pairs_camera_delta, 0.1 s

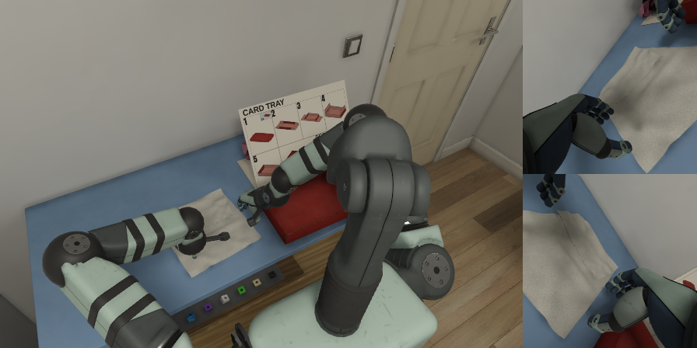R -37 123 1061, -2 69 73, -65 -56 51, 51, tips 12 8 105, 18 71 106, 4 71 105, -11 71 102. L -202 205 979, -2 69 72, 51 63 -59, 51, tips 13 -8 104, 18 -71 105, 3 -71 105, -11 -72 102. Base. Camera 911, 0 -71 -71

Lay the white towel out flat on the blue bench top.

R: position x=+5 y=+4 z=-4 rotation rx=-0.2 ry=+0.2 rz=-0.2 grip=+1 thumb thumb_x=+0 thumb_y=+0 thumb_z=+0 index index_x=+0 index_y=+0 index_z=+0 middle middle_x=+0 middle_y=+0 middle_z=+0 ring ring_x=+0 ring_y=+0 ring_z=+0 | L: position x=+6 y=+4 z=-3 rotation rx=-0.4 ry=-0.1 rz=-0.2 grip=+1 thumb thumb_x=+0 thumb_y=+0 thumb_z=+0 index index_x=+0 index_y=+0 index_z=+0 middle middle_x=+0 middle_y=+0 middle_z=+0 ring ring_x=+0 ring_y=+0 ring_z=+0 | base forward=+0 left=+0 turn_left=+0.0
